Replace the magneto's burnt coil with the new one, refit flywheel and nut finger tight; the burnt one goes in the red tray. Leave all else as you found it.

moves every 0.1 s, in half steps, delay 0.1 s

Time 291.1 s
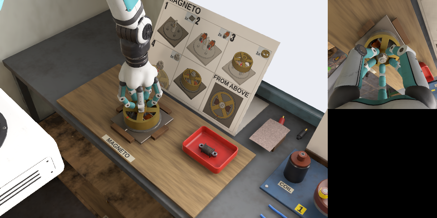C545 R481678438500600500567500426041t500471647i527491646m517523646r483523646l473491646e459523400

hold
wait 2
R501500497
hold
R501500497
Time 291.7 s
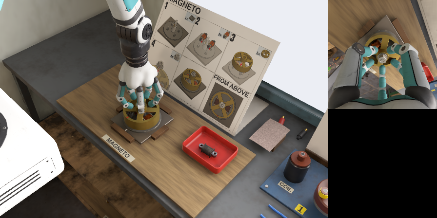C545 R481678438500600500567500426046t500469647i529491646m518525646r481525646l470491646e459523400

R499500498
R498502496
R499504498
R501506497
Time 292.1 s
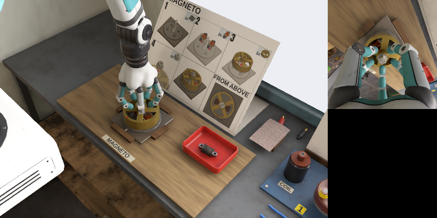C545 R481679438500600500567500426046t500469647i529491646m518525646r481525646l470491646e459524400

R501506497
R501508497
R499506498
R499504498
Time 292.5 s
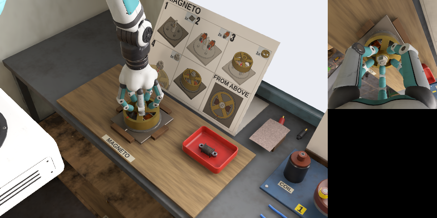C545 R481681438500600500567500426046t500469647i529491646m518525646r481525646l470491646e459525401

R501504497
hold
R501500497
hold
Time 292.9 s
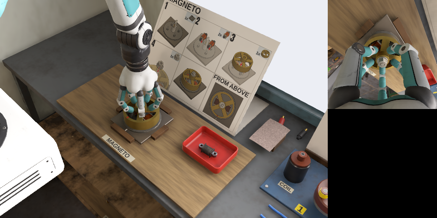C545 R481682438500600500567500426046t500469647i529491646m518525646r481525646l470491646e460526401

hold
Rt500502500i499500500m499500500r501499500l501500500
Rt500505500i496501500m497497500r503497500l504501500
Rt500505500r503496500
Rt500505500i496501500m498496500r503496500l505501500
Rt500505500i496501500m498496500r503496500l505502500
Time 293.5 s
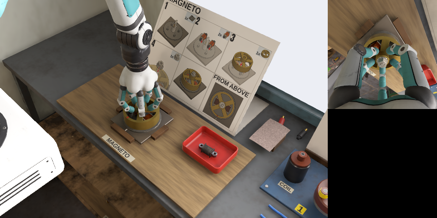C545 R481682438500600500567500426038t500474647i526492646m516522646r484522646l474491647e460526401

Rt500505500i496501500m498496500r503496500l505502500
Rt500501500i496502500m497496500r503496500l505502500
Ri496502500m497496500r501498500l501500500
Rt500503499i498501499m499499499r501498499l503501499
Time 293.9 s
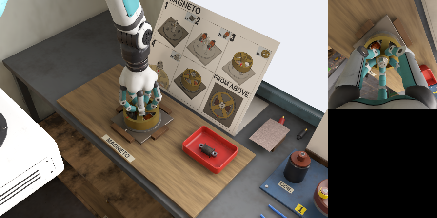C545 R481681438500600500567500426031t500477647i522493647m514519647r486519647l478493647e460526401

Rt500507497i494502497m496495497r504494497l507502496
Rt500509496i492502495m495493495r506492495l510504495
Ri492502496
Rt500507497l509503496
hold
Rr505493496
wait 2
R498498496500498500500
R499498498500494500500
R501498497500492500500
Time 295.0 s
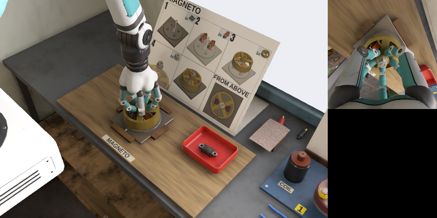C545 R481682438500600500568500427029t500478647i522493646m514518646r487519646l479493646e460526401

R501498497500492500500
R501498497500492500500
R500498496500492500500
hold
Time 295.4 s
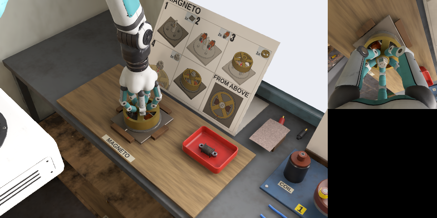C545 R481682438500600500572500431029t500478647i522493646m514518646r487519646l479493646e460526401

hold
Rt500509496i491503496m494492496r506491495l510504495
Ri490503495m493491495r507490494l511505494
Rt500510496i489503495l512505494
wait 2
Rt500508497i491503496m494492496r506492496l509504496
Rt500503499i497501499m498497499r502497499l504501499
Rt500499500i501500500m500501500r499500500l499500500
hold
Rt500499499m500501499r500501499
R499498498i501500500m501501500r500501500l499500500
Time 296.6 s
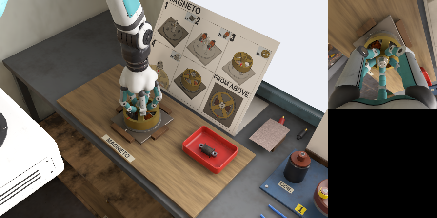C545 R481682438500600500573500432033t500476647i523492646m515520646r486520646l477492647e460526401

Rt500498500i502499500m502502500r498502500l497499500
Rt500493500i506498500m504505500r496505500l494498500
Rt500491500i509497500m505508500r494508500l491497500
Ri507498500m504506500r496506500l493498500
Rm502503500
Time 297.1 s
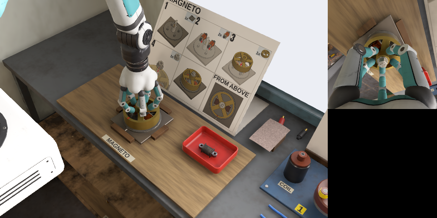C545 R481682438500600500573500432047t500468647i530490646m519526646r482525646l471490647e460526401

R501498497i501500500
hold
hold
R499494498t500499500i501500500m501501500r499501500l499500500
R499488498t500495500i504499500m503504500r497504500l495499500
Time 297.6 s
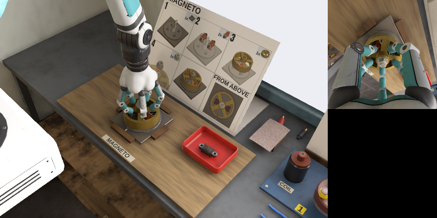C545 R481681438500600500573500432052t500466647i532490646m520527646r480527646l468489647e460526401

R501482497t500492500i508497500m505507500r495507500l492498500
R501480497t500490500i510497500m506508500r494508500l490497500
R500478496t500489500i511496500m506509500r493509500l490496500
R498474496t500489500i511496500m506509500r493509500l489496500
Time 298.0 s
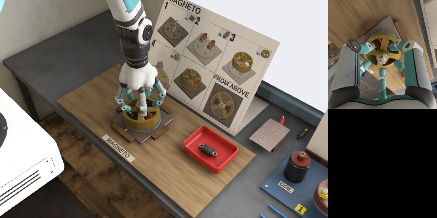C545 R481677438500600500573500432073t500455647i542486647m526536646r474536646l458487647e459523400

R498468496t500489500i511496500m507509500r493509500l489496500
R499466498t500489500i511497500m507510500r493509500l489496500
R499462498t500489500i511497500m507510500r493510500l489496500
R496458497t500489500i511497500m507510500r493510500l489497500
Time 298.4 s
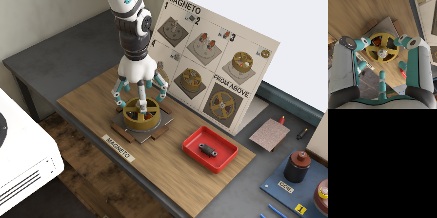C545 R481670438500600500573500432101t500440647i555482647m534547646r466547647l445482647e457517396

R493454499t500490500i511496500m507509500r493510500l489497500
R486454503t500490500i511496500m507509500r494509500l489497500
R473456504t500489500i511496500m507509500r494509500l489496500
R461460508t500489500i511496500m507509500r494509500l489496500
